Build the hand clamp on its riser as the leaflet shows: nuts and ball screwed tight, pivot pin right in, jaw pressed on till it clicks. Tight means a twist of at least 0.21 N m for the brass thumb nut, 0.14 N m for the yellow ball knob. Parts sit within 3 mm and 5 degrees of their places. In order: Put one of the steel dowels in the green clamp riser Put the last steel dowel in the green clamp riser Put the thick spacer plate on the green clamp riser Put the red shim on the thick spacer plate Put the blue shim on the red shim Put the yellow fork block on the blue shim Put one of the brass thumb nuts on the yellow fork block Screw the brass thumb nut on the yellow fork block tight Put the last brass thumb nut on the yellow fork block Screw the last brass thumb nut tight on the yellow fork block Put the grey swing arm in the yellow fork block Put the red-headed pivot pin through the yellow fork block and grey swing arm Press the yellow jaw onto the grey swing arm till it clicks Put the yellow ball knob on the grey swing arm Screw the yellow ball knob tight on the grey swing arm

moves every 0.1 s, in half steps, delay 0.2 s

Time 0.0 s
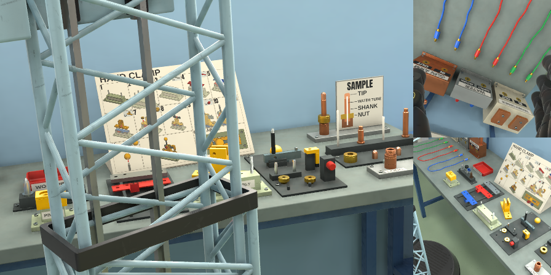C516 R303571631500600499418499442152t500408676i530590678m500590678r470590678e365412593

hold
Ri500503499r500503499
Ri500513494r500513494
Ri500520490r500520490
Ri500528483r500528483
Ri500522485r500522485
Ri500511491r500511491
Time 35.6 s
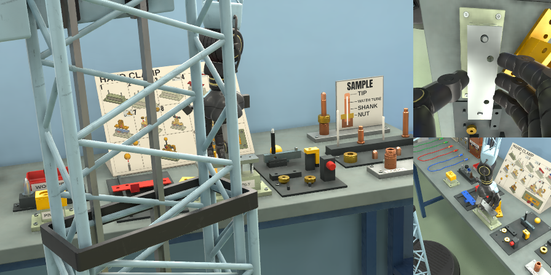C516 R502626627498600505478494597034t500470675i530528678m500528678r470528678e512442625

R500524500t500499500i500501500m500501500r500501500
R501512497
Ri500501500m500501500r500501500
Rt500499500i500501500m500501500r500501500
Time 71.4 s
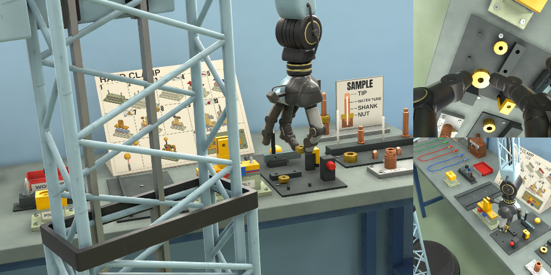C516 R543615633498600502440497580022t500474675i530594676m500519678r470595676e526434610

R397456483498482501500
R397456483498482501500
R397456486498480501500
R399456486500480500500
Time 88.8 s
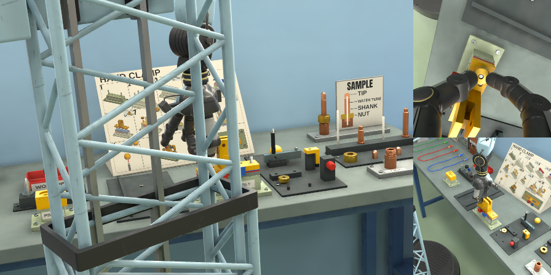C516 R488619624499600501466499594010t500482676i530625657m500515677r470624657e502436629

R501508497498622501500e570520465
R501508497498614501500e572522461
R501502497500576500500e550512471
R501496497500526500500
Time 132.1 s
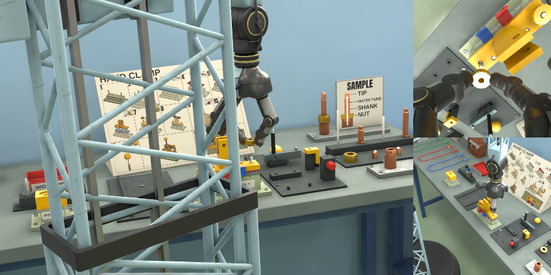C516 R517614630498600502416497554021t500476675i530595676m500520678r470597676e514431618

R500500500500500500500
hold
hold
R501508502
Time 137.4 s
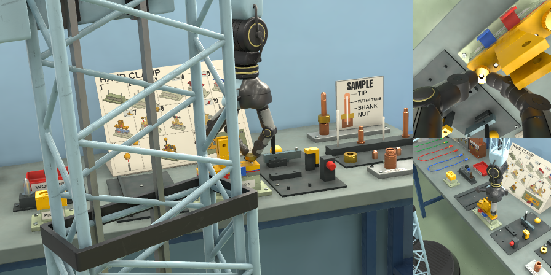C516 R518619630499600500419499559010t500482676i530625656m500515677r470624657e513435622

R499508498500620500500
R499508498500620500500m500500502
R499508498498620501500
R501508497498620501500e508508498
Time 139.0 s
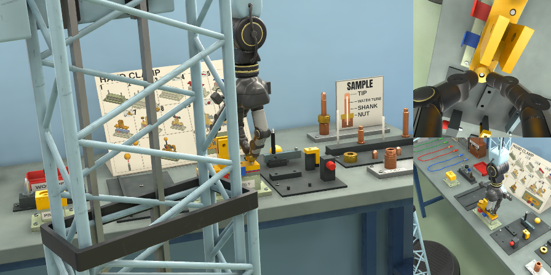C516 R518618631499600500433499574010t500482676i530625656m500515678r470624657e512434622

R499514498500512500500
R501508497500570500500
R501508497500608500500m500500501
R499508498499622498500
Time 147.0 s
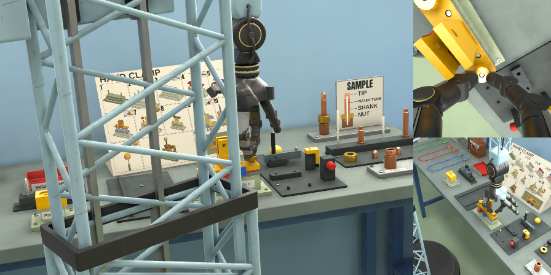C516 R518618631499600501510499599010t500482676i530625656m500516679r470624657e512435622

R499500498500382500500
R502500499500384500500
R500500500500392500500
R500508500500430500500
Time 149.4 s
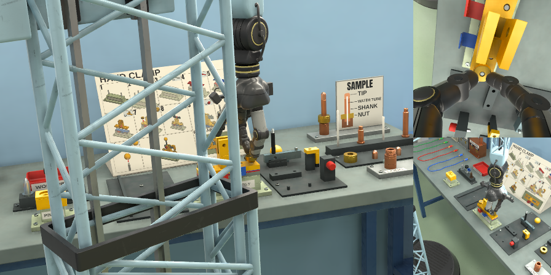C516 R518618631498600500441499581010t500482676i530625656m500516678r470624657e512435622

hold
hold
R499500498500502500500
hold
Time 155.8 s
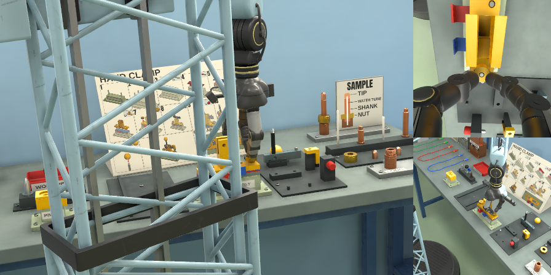C516 R518619631499600501459499591009t500483675i530623658m500515678r470621660e512435622

R500500500500408500500r500501499
R500500500499452498500
hold
hold
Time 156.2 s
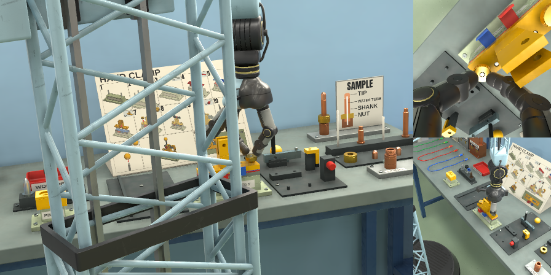C516 R518619630499600500413499549010t500483675i530625657m500515678r470624657e512435622

hold
R502506499
R499514498500508500500
R499514498500546500500
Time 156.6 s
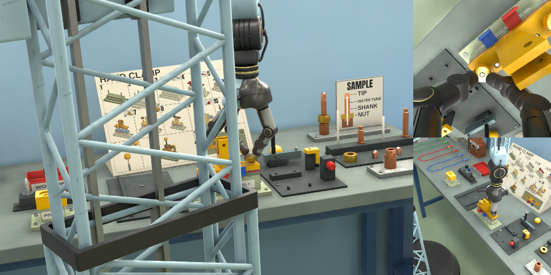C516 R518619630499600499413500550009t500483675i530625657m500515677r470625657e511435623

R501512497500590500500m500501502
R504510498500616500500
R504510498500620500500m500503503
R503510496498620501500m500503504
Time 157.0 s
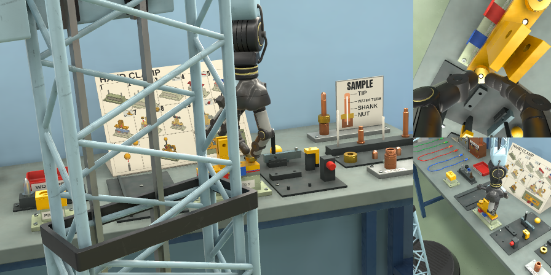C516 R518619631499600501448499585008t500483675i530625657m500514676r470625657e512436622

R501510497498620501500
R501510497498622501500m500504504
R500510496498614501500
R500504496498574501500m500505504
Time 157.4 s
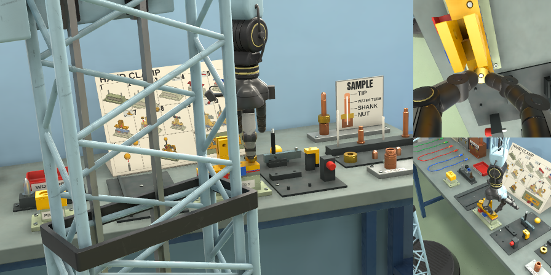C516 R518619631499600502528499596008t500483675i530625657m500513677r470625657e513435622

R500498496497522499500
R499498498499460498500m500505503
R498500501500412500500m500500499
R500498500500386500500m500498498
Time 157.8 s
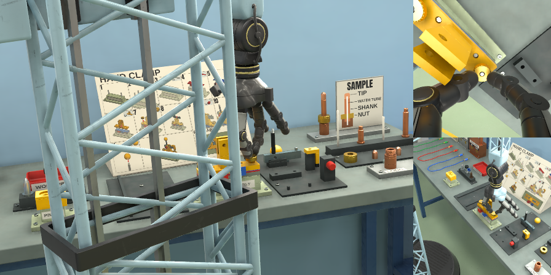C516 R518619630500600501541499591013t500482675i530625657m500518681r470625657e512435622

R502500499500380500500
R500500500500382500500
R500500500500382500500
R500498500499384498500
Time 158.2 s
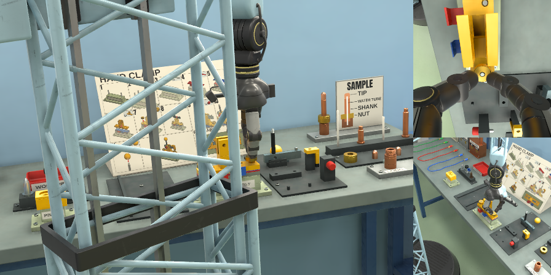C516 R518619630499600501469499595011t500482675i530625657m500516679r470625657e513435622

R500500500499390498500
R497508499500430500500
R499514498500480500500
R501512497500544500500
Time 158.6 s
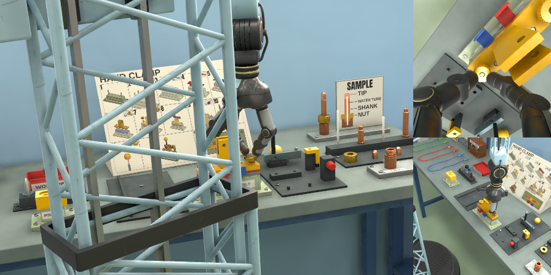C516 R518619630499600500414499551011t500482675i530625657m500516679r470625657e512435622

R502510499500592500500
R502508499500618500500m500499500
R502508499498622501500t500500501
R502508499498622501500m500499501
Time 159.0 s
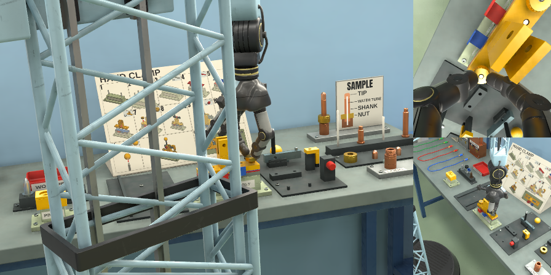C516 R518620631499600501457499590011t500482675i530625657m500516677r470625657e513436622

R501508497500622500500
R501508497499622498500
R500506496498614501500
R501500497498576501500
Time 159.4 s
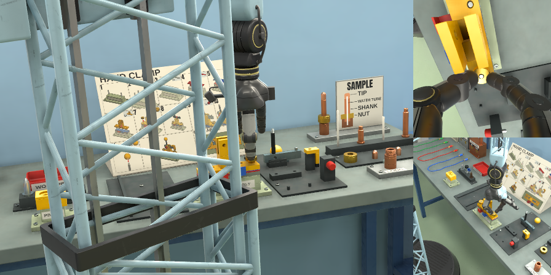C516 R518620631499600502528499596010t500483676i530625657m500516678r470625657e513436622

R501494497500526500500t500499500
R501494497500462500500
R498496501500412500500
R498500501500386500500
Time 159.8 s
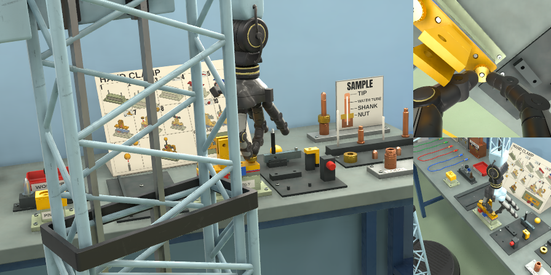C516 R518619630499600502548499588011t500482676i530625657m500516679r470625657e513435621

R498500501500382500500
R500500500499382498500
R500498500499384498500
R500500500500384500500
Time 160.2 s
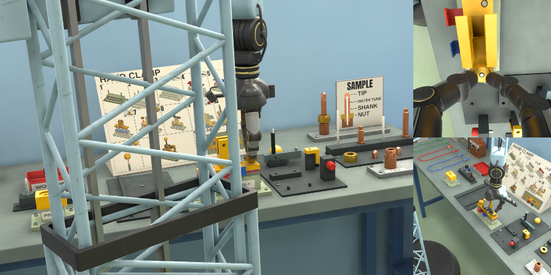C516 R518619631499600501469499595010t500482676i530625657m500515679r470625657e512435622

R502502499500390500500
R501508497500428500500
R499514498500480500500m500500499
R499512498500544500500
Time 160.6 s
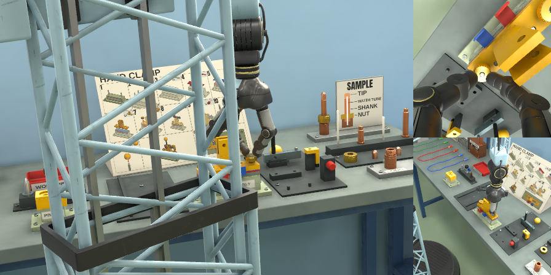C516 R518619630499600500414499550011t500482676i530625657m500516679r470625657e512435622

R501508497500592500500t500501500
R501508497500618500500
R501508497498622501500m500500501
R501508497498622501500
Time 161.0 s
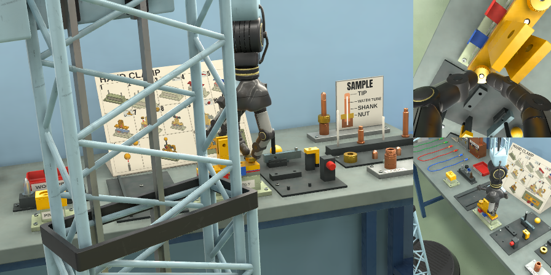C516 R518620631499600501456499590010t500482676i530625657m500516677r470625657e512436622

R501508497498622501500
R499508498500622500500m500499502
R499506498499616498500
R499500498498576501500
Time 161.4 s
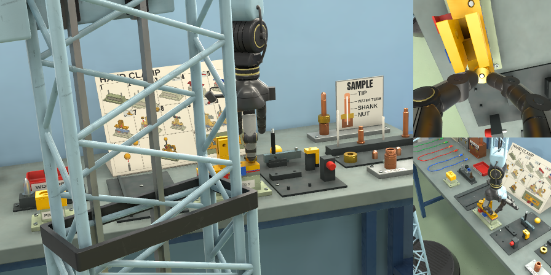C516 R518620631499600502527499596010t500482676i530625657m500516677r470625657e513436622

R499496498498526501500
R499496498500462500500
R499496498500412500500
R498498501500386500500
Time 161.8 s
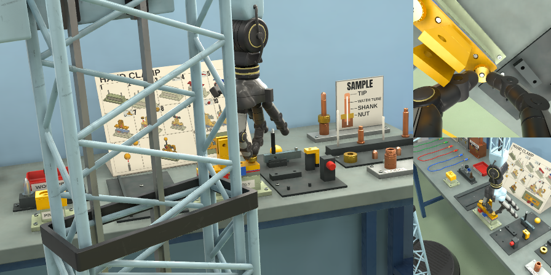C516 R518619630499600501548499588010t500483676i530625657m500516679r470625657e513435622

R501500502500382500500m500499499
R500500500500382500500
R502500499499384498500
R499500498499384498500
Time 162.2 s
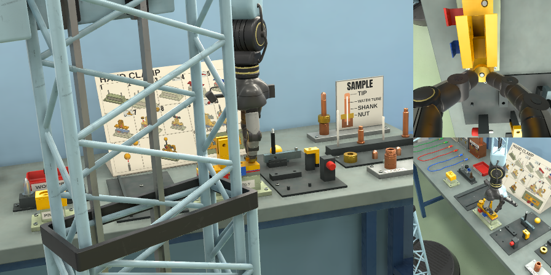C516 R518619631498600501469499595010t500483676i530625657m500516679r470625657e513435622

R499500498500390500500m500499499
R500500500500428500500
hold
hold
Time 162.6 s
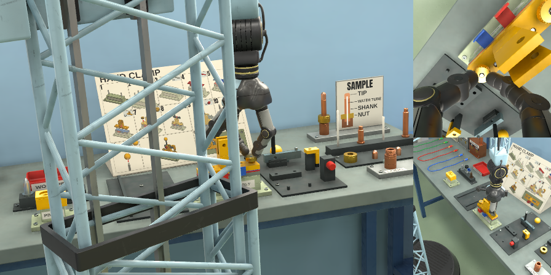C516 R518619630499600500414499550010t500483676i530625657m500516678r470625657e512435622

hold
R502508499
R501514497500508500500
R499514498500546500500
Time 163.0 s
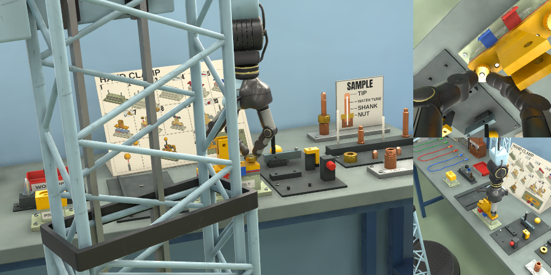C516 R518619631499600500413499550010t500483676i530625657m500516678r470625657e512435623

R501508497500590500500
R502508499500616500500
R501508497498620501500m500499501
R501508497498620501500
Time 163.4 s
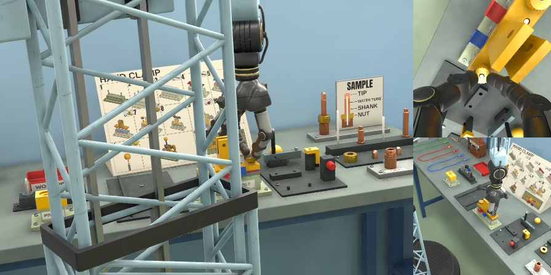C516 R518620631499600501448499585010t500482676i530625657m500516677r470625657e512436622

R501508497500620500500
R499508498500622500500m500499502
R499506498498614501500
R499500498498574501500
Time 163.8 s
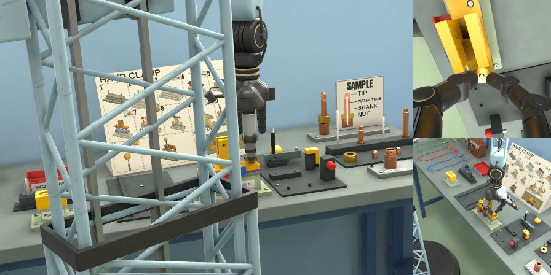C516 R518620631499600502538498592010t500482676i530625657m500515678r470625657e513436622

R499496498498522501500t500500499
R499496498500460500500
R500496500500412500500
R498498501500386500500m500500499
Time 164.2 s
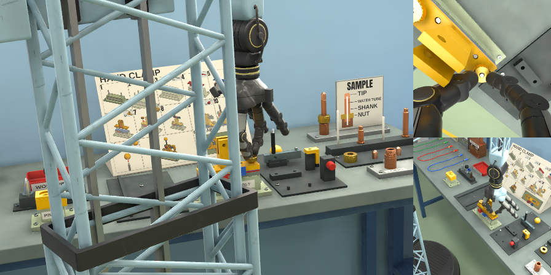C516 R518619630499600501541499591010t500483675i530625657m500515679r470625657e513435622

R498500501499380498500t500500501
R499500498499382498500
R499500498500384500500
R502500499500384500500
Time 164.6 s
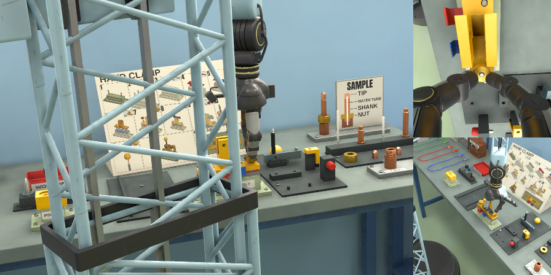C516 R518619631499600500469499595010t500482676i530625657m500515678r470625657e512435622

R502502499500390500500
R500506500500428500500
R499512498500480500500
R500512500500544500500
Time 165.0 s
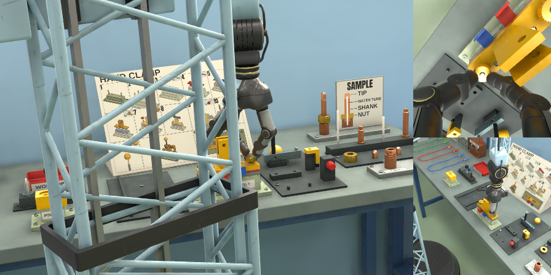C516 R518620630499600500413499549010t500482676i530625657m500516678r470625657e512436622

R502508499500592500500
R502508499500618500500
R501508497500622500500
R501508497498622501500
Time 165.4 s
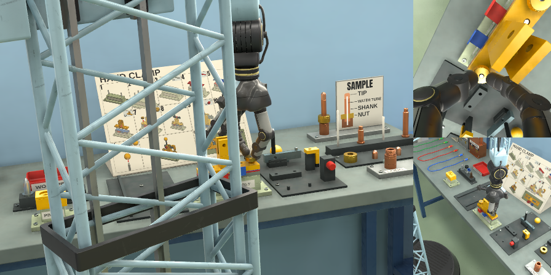C516 R518620631499600501447499585010t500482676i530625657m500516677r470625657e513436622

R501508497498622501500t500500499
R501508497498622501500
R499506498500614500500
R499500498499576498500
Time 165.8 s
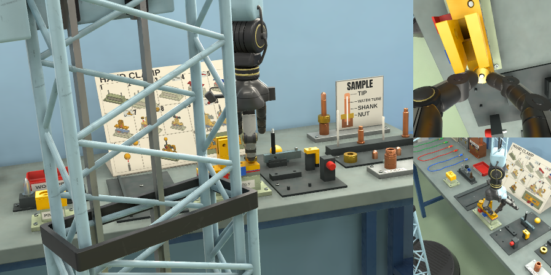C516 R518620631499600502537499593010t500482676i530625657m500516677r470625657e513436622

R499494498497526499500
R500494500498462501500m500499501
R500494500500412500500
R502498499500386500500
